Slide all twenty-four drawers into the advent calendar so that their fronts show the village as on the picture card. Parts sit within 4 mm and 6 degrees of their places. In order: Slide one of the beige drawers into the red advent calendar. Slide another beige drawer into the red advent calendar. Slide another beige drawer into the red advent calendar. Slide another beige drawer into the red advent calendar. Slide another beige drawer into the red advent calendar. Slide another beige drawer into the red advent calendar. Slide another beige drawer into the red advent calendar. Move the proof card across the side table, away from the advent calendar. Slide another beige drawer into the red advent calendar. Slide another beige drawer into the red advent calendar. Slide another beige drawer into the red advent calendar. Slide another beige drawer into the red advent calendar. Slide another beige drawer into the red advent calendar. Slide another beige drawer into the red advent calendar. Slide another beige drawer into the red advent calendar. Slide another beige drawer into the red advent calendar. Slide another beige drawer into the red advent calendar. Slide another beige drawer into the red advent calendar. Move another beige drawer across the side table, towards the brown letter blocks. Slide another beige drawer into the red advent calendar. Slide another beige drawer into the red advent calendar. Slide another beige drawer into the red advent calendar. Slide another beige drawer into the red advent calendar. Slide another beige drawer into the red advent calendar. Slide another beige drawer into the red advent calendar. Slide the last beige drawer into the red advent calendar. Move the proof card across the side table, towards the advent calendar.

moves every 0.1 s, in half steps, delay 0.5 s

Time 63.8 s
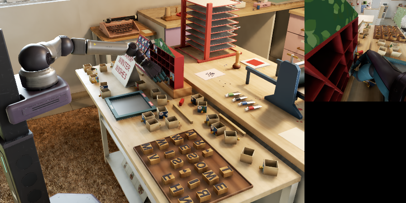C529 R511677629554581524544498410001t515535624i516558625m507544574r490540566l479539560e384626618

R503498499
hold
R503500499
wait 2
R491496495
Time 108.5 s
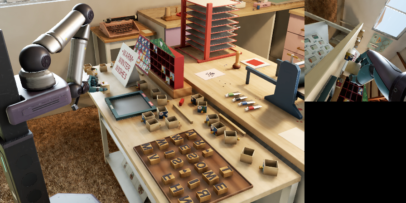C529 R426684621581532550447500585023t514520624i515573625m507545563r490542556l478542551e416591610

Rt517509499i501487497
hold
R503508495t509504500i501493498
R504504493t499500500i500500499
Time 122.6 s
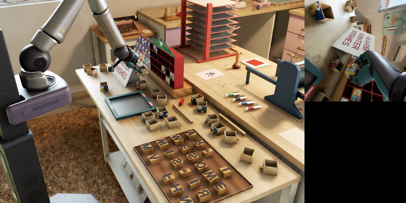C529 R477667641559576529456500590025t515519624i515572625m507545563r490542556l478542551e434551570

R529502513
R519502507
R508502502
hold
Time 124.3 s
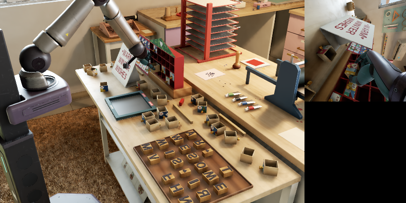C529 R491666647559575528457500590025t515519624i515572625m507545563r490542556l478542551e442557568

R513504505
R515504505
R517502506
R517502506
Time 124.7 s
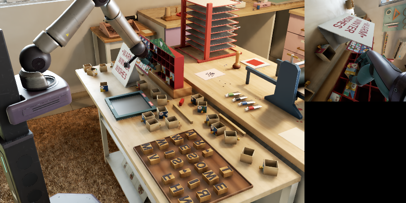C529 R493666648559576527458500591025t515519624i515572625m507545563r490542556l478542551e442558568

R517500506
hold
hold
hold
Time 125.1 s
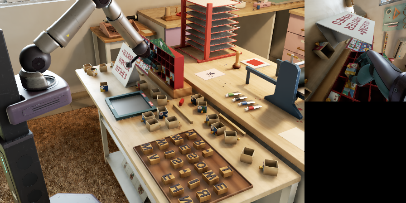C529 R496666649559576527458500591025t515519624i515572625m507545563r490542556l478542551e444559568

R499502497
hold
hold
hold
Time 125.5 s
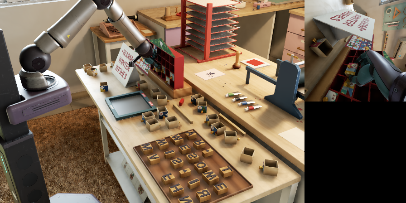C529 R499666650559576527458500591025t515519624i515572625m507545563r490542556l478542551e444560569

Rt501508499i501492499r500501500
Rt500503500i500497500
Rt500499500i500501500r500499500
Rt500497500i500503500r500499500
Rt500495500i500505500
Rt500494500i500507500m500499505r500500503l501498502
Rt500497500i500505500m500498507r500499504l501497503
Rm500499509r500499507l500498505
R495502497501500498500
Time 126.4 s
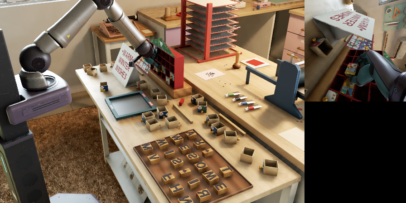C529 R499666650559576527458500591027t514517624i515574625m507545563r490542556l478542551e444560569

R484502492505500489500m500501504r500500504l500500503
R473504486510500480500r500500502
R466504483514500473500m500500502r500500502l501500502
R471506483513500471500t501501500r500500502l500500503
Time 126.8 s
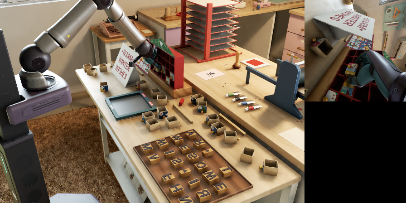C529 R499666650559576527458500591034t514512624i515580625m507543569r490540560l479539554e444560569

R482504486510500476500t501506500i501495500m499500500r500500501l500500502
R492502489t500505500i500495500m499500500r500500501
Rt500512500i500488500
R500500496t500511500i500488500
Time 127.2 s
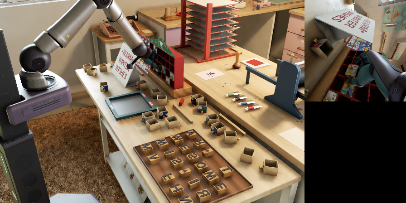C529 R495666649565569531457499590034t514513624i515580625m507544573r490540565l479539557e443559569

R507500499t500510500i500488500
R514500503t500508500i500494500
R520502506t500502500i500496500
R523502507t500503500
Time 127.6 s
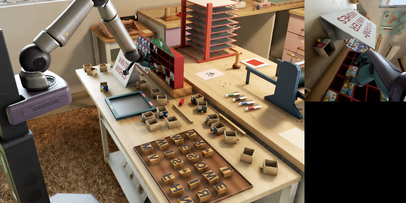C529 R493666647572561534457500590026t515518624i515575625m506543574r490540566l478539559e440558573

R522502509t500502499i500495499
R521502508t500507498i501491497m501500498r500500497l500500498
R516500508t501509498i502490497m501500497l501500497
R511500505t501507498i501494498r500500497
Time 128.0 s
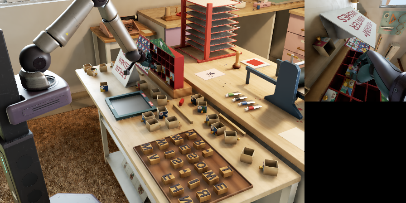C529 R495666648572561534457500590009t515529624i515564626m506543574r490540566l478539559e441559573

R507500504t500496502i499507502m500500502r500500502l500500502
R502500501m499500502r500500502l500500502
hold
Rm500500501r500500501l500500501
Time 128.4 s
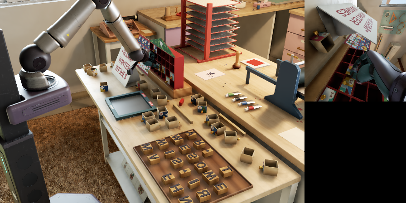C529 R499666649572561534457500591000t515535623i516555623m506543572r490540564l479539558e442561572

hold
hold
hold
hold
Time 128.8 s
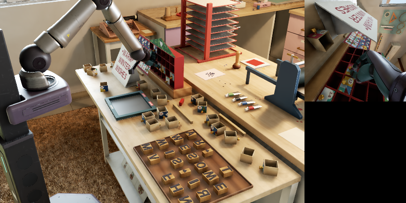C529 R500666650572561534457500590006t515532625i516561625m506544573r490540565l479539559e443561572

R501500498
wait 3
R489500490t499501499
R478498482500502500500t499499499i499502500
R464494473499502502500t499499500
R453492469499504502500t500495500i500505500
R442492464497508505500i500504500
R434494462495514509500t500494500i500506500
R429494464495522515500t500495500i500505500
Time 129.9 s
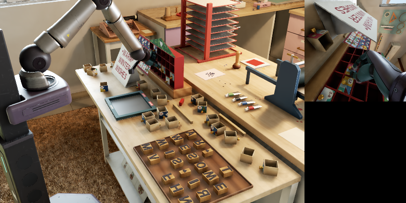C529 R500665650572561534458500591006t515531624i516562625m506543574r490540566l479539560e442560572

R426498469492528521500t500494500i500506500
R428500474492532525500t500495500i499505500
R430502478493534528500t500494500i499505500
R433502482494536529500i500504500
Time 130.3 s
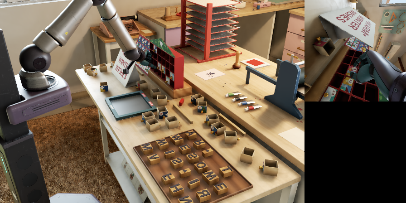C529 R492664644572563531460500592013t515527624i515566625m506543574r490540566l479539560e436554572

R434502484494538529500t500495500i500504500
R437504486496538529500
R441504488499538529500t500497500i500503500
R445504490501538530500
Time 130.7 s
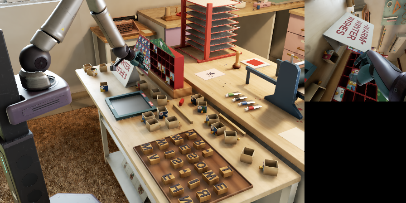C529 R479664639567572517476500597022t515521624i515573625m506543574r490540566l479539560e427548574

R446504491501536530500t500497500i500503500
R448506492503536529500
R449508494505538530500i500502500
R451508495508538529500
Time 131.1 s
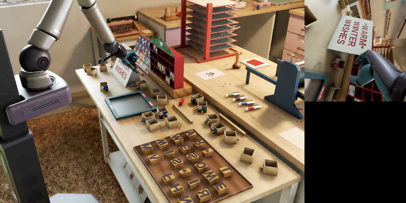C529 R468664636556583502497500600029t515516624i515577625m506543574r490540566l479539560e417543577

R453506496508538529500t500498500i500502500
R454502493509538527500
R455502491511538528500i500502500
R456504493513538527500t501499500
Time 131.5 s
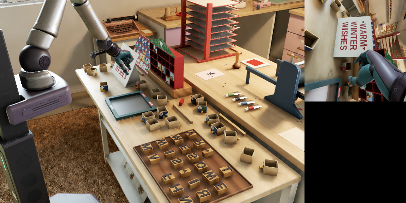C529 R458665635540591492519500598034t514513624i515580625m506543574r490540566l479539560e409541579

R458508494514538525500t501499500i500501500
R462510496517536524500
R464510495517536524500t500499500i500501500
R471508494518538522500t500499500
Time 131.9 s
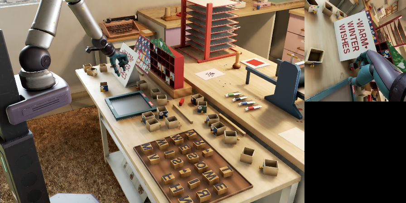C529 R450666634523597490540500592036t514512624i515582625m506543574r490540566l479539560e404540580

R472506497520538522500t500499500
R471508499520538522500
R472510497521538520500
R473512500524538519500
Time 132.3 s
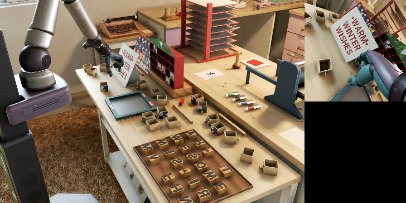C529 R442667634506600496559500581037t515511624i515583625m506543574r490540566l479539560e403540579

R473512500525536517500
R476512499526536515500
R478510500524536514500
R478512500523534512500
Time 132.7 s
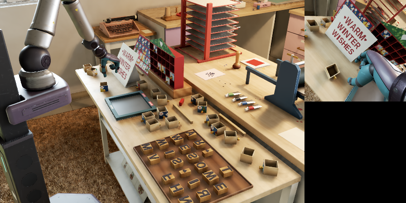C529 R436668635493600507576500565039t515510624i515584625m506543574r490540566l479539560e405539578

R479512501522532509500
R481516497521528508500
R483518498521526506500
R485522499520522506500
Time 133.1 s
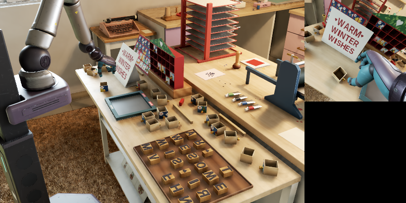C529 R431670636487596524588500547039t515510624i515584625m506543574r490540566l479539560e409541579

R487526500516520504500
R487534500512516504500
R490538497508512502500
R495538497
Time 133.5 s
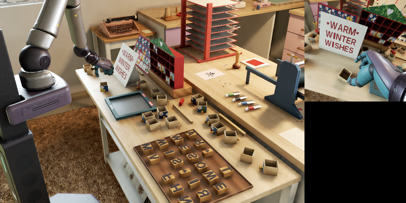C529 R428671637488592538595500530039t515510624i515584625m506543574r490540566l479539560e412544582

R499534497
hold
R500512496
hold
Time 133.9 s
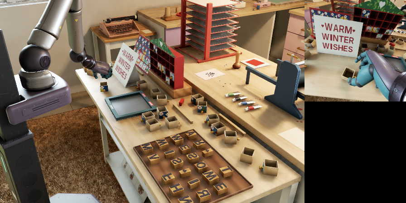C529 R426676638490587547598500519039t515510624i515584625m506543574r490540566l479539560e414551588

hold
hold
R501502498
hold
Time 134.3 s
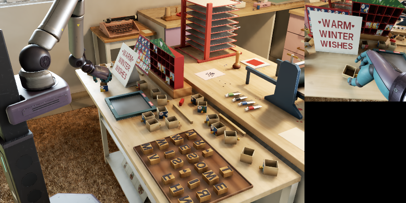C529 R425680638491587549598500518039t515510624i515584625m506543574r490540566l479539560e416555591

R503502499
R504502497
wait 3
R499516497502500501500
R498530499
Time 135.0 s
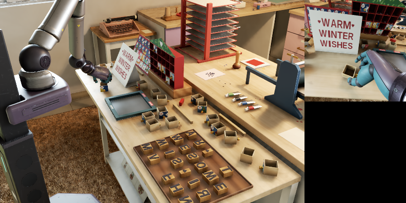C529 R425681638491587549598500518039t515510624i515584625m506543574r490540566l479539560e416555591

R499540497
R499542497
R500536496501500498500
R499528497
